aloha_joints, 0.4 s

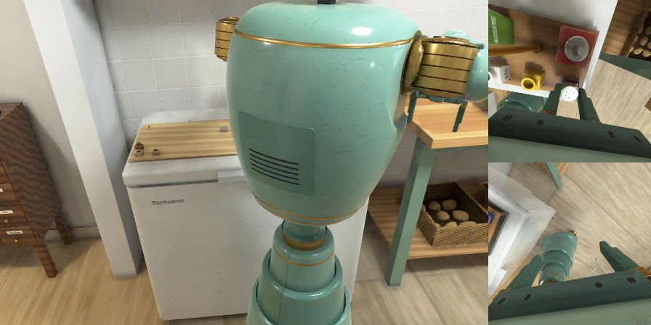R joints 76 54 -78 128 119 -116 112, 354 -210 200, 0 0 -100, 0 -100 0, 110. L joints 81 14 -101 81 106 -89 134, 469 40 86, 0 0 -100, 62 -78 0, 31. Torso joints 417. Base. Camera -722 -341 673, 68 51 -52, 58 -81 -4
[1.420, 0.243, -1.759, 1.408, 1.858, -1.553, 2.336, 0.28, 1.323, 0.940, -1.356, 2.242, 2.078, -2.028, 1.953, 1.00, 0.417, 0.000, 0.000, 0.000]

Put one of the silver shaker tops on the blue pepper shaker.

[1.378, 0.251, -1.704, 1.411, 1.829, -1.602, 1.731, 0.00, 1.324, 0.939, -1.356, 2.241, 2.080, -2.029, 1.953, 1.00, 0.417, 0.000, 0.000, 0.000]
